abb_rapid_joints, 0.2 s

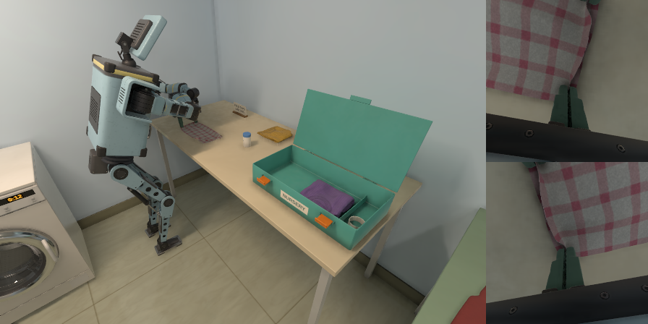R joints 84 -11 -87 79 60 -97 88, 374 135 825, 3 -7 -100, 1 -100 7, 2. L joints 88 32 -81 91 76 -85 -120, 494 144 824, -8 -7 -99, -5 100 -7, 2. Torso joints 443. Base. Camera -242 -1431 1547, 50 67 -55, 79 -61 -2
T_ROB_R: MoveAbsJ [84.2,-11.3,-86.6,79.1,59.5,-97.2,88.2], vmax, fine, tool0;
T_ROB_R: g_MoveTo 1.6;
T_ROB_L: MoveAbsJ [88.2,32.1,-81.2,91.1,75.8,-85.1,-119.6], vmax, fine, tool0;
T_ROB_L: g_MoveTo 1.7;
Set_torso [443.2];
Set_base [0.0,0.0,0.0];

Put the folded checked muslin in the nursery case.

T_ROB_R: MoveAbsJ [84.3,-10.4,-86.6,80.6,59.2,-97.5,89.0], vmax, fine, tool0;
T_ROB_R: g_MoveTo 39.4;
T_ROB_L: g_MoveTo 0.1;
